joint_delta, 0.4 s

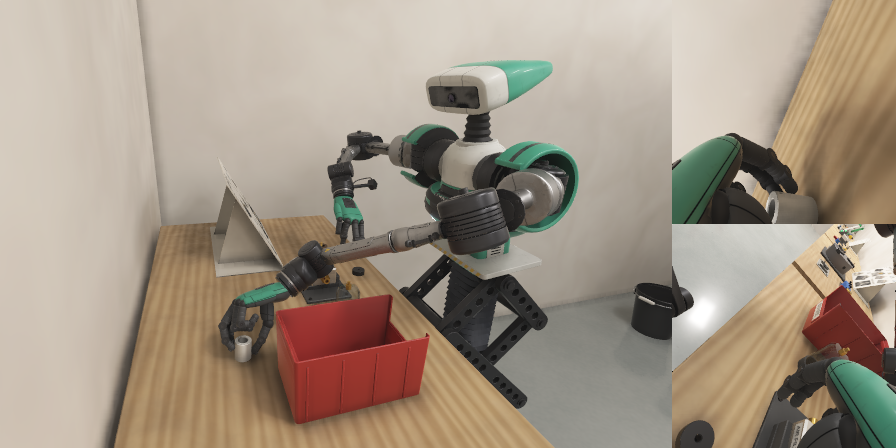R joints 93 73 -95 136 101 -46 -39, 337 -98 97, 14 7 -99, -3 100 6, 70, tips 15 5 125, 24 89 126, 6 90 125, -10 42 60, -22 40 56. L joints 97 31 -117 86 26 -59 69, 660 172 27, 32 43 -84, -94 23 -24, 29, tips 15 -23 125, 24 -66 125, 6 -68 125, -10 -40 66, -21 -39 60. Torso joints 258. Base. Camera 719 833 511, -32 -89 -33, -94 33 4

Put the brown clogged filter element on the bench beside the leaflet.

R552491519492443577562507t500496500i500503500m500503500r500498505l500500503 L498499500498499501501482t501483495i499509497m499511496r500500495l500500496 T501 B500500500
